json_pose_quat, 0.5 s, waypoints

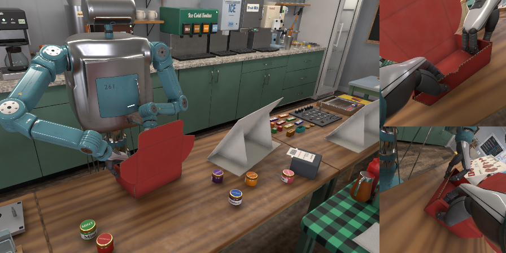R 400 -116 45, 0 0 -100, -13 99 0, 6, tips 16 37 122, 21 58 123, 4 59 124. L 347 32 47, 2 -27 -96, -100 -4 -1, 0, tips 15 -40 124, 20 -52 125, 3 -52 125. Base. Camera 1282 -382 706, -74 51 -44, 55 83 4
{"right": {"position": [0.400, -0.116, 0.045], "rotation": [0.001, 0.065, -0.998, 0.000], "gripper": 0.006, "thumb": [0.016, 0.037, 0.122], "index": [0.021, 0.058, 0.123], "middle": [0.004, 0.059, 0.124]}, "left": {"position": [0.347, 0.032, 0.047], "rotation": [0.092, 0.714, -0.686, 0.101], "gripper": 0.000, "thumb": [0.015, -0.040, 0.124], "index": [0.020, -0.052, 0.125], "middle": [0.003, -0.052, 0.125]}, "base": [0.000, 0.000, 0.000]}

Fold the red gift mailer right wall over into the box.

{"right": {"position": [0.400, -0.114, 0.049], "rotation": [0.002, 0.065, -0.998, 0.000], "gripper": 0.000, "thumb": [0.019, 0.061, 0.112], "index": [0.020, 0.044, 0.119], "middle": [0.005, 0.051, 0.121]}, "left": {"position": [0.347, 0.033, 0.041], "rotation": [0.093, 0.715, -0.687, 0.096], "gripper": 0.001, "thumb": [0.015, -0.068, 0.111], "index": [0.019, -0.032, 0.115], "middle": [0.004, -0.046, 0.122]}}
